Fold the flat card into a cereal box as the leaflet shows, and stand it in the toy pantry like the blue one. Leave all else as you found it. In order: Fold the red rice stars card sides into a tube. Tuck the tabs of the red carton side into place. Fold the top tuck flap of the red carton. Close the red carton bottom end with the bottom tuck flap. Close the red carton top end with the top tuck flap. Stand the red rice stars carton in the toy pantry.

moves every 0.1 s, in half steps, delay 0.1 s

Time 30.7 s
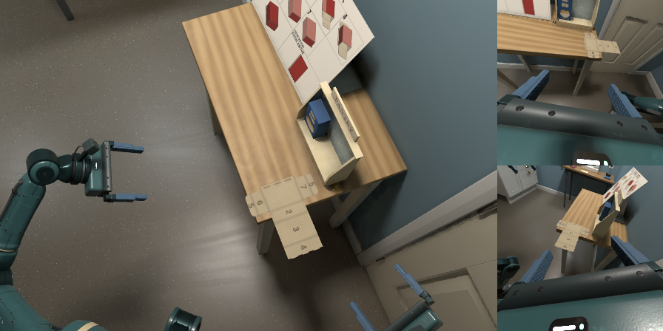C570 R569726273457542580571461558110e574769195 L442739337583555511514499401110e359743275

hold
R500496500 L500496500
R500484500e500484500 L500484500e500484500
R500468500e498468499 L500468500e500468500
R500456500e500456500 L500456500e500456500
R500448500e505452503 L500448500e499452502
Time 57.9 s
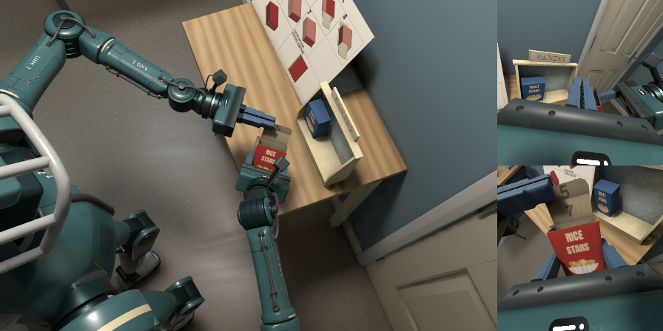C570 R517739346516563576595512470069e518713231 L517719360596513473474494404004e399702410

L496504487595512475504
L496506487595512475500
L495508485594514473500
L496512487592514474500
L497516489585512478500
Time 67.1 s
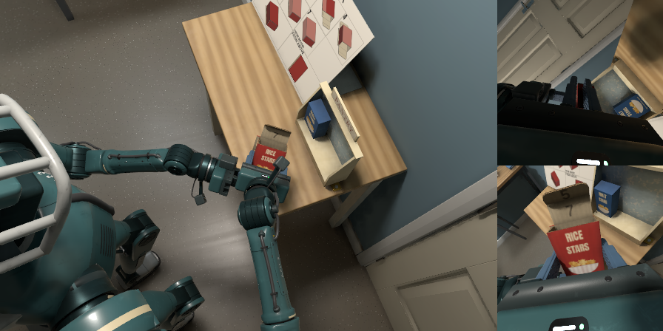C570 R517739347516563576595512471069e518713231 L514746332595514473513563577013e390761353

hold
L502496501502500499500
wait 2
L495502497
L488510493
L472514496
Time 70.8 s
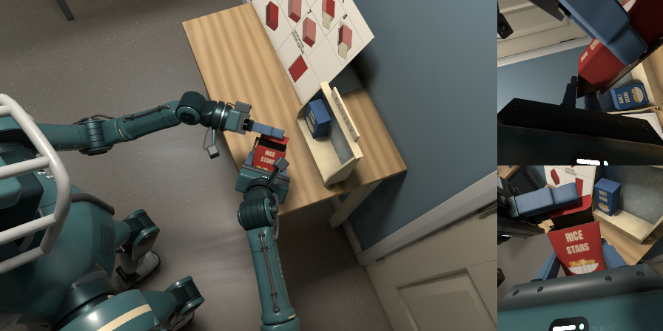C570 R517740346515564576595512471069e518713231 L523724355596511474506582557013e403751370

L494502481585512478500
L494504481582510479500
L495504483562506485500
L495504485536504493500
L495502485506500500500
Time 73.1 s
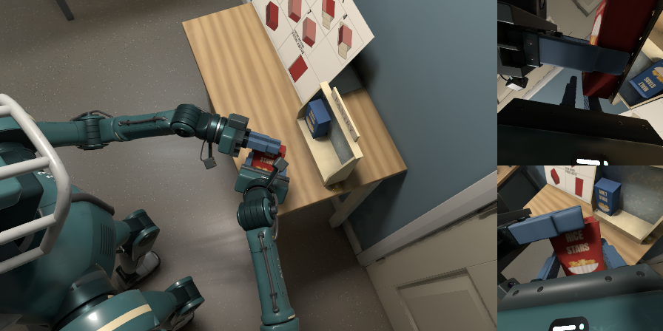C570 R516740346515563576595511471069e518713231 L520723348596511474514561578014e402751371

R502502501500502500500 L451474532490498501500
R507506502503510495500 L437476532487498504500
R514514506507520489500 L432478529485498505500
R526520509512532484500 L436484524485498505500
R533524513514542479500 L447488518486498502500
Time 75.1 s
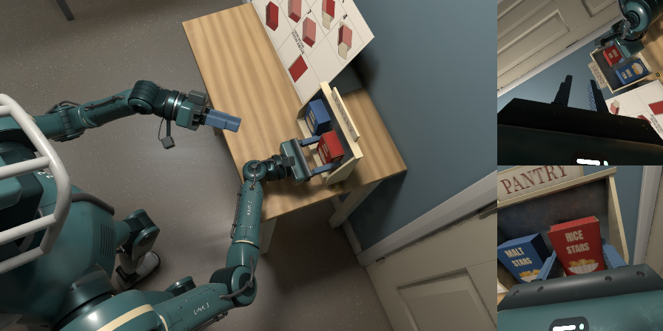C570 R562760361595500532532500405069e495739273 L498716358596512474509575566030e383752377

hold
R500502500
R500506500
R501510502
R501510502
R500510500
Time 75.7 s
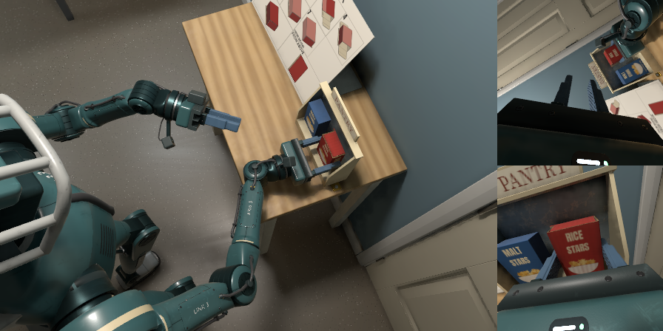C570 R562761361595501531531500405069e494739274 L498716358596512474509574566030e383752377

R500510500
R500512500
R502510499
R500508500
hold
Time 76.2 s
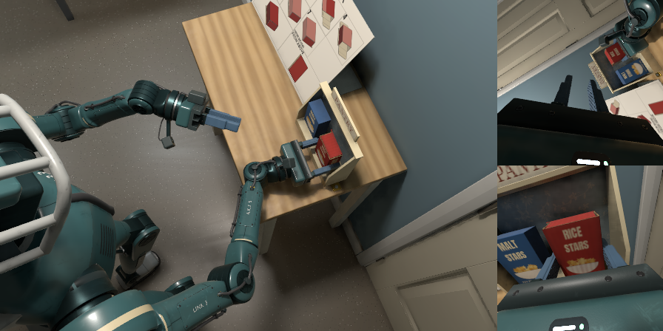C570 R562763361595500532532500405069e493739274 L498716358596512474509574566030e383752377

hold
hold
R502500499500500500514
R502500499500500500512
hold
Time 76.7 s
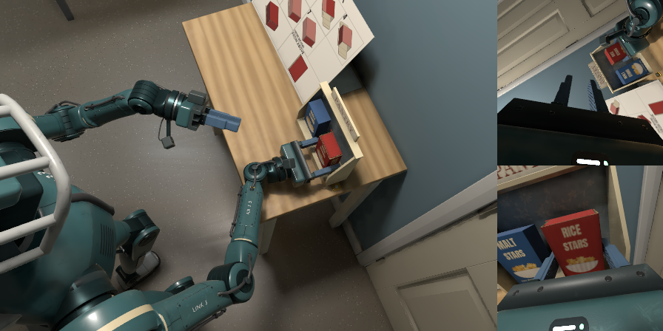C570 R562764361595500532532500405079e493739274 L498716358596512474509574566030e383752377

hold
R491498497
R474498491
R455498484
R437494477
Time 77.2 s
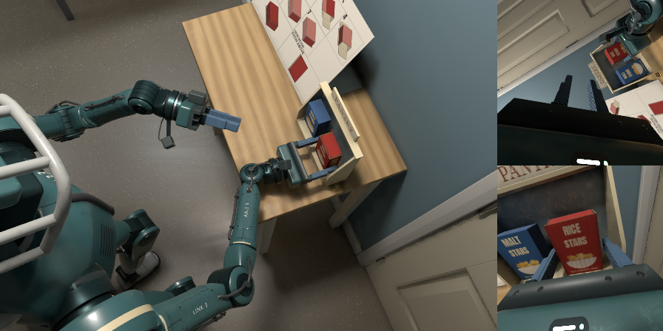C570 R558764359595501532532500405081e493741273 L498716358596512474509575566030e383752377

R423488473e496522459
R418478473
R425470475
R439466479
R460474485
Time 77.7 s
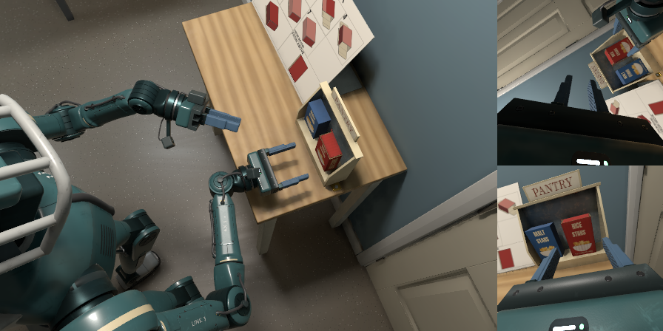C570 R538759353595501532532500405081e492746262 L498716358596512474509574566030e383752377

R484488495
hold
hold
hold
hold
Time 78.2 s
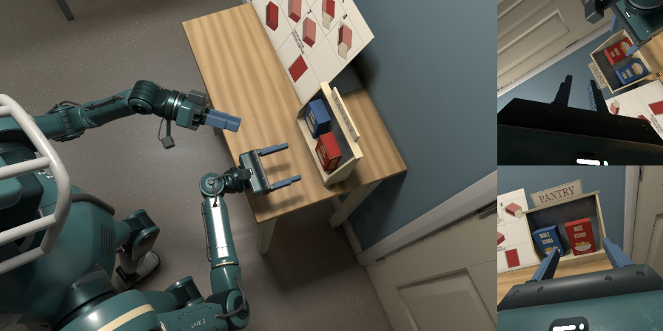C570 R534756352595501532532500405081e491747260 L498716358596512474509574566030e383752377

hold
hold
hold
hold
hold
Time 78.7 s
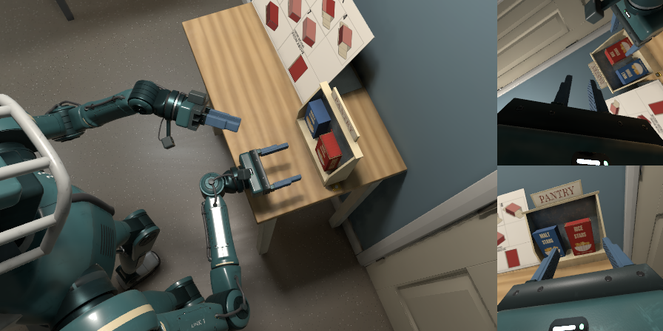C570 R534756352595501532532500405081e491747260 L498716358596512474509574566030e383752377

done
